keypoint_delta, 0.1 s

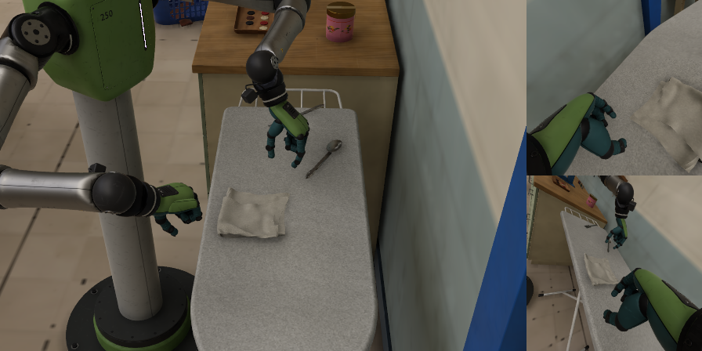R -171 914 1000, 14 98 14, 72 -20 67, 17, tips 15 25 125, 15 69 126, 6 44 74, -10 40 66, -22 39 60. L 39 960 1275, -20 98 -7, -90 -15 41, 28, tips 15 -17 124, 15 -76 126, 6 -43 74, -10 -40 66, -21 -39 59. Camera 1924, -1 62 78, 100 1 0

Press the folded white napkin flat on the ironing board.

R506504515503499505494501496t500503500i500497500m500499500r500499499l501500500 L502505493499498503486498500t500498500i500502500m500500501r500500500l500500500
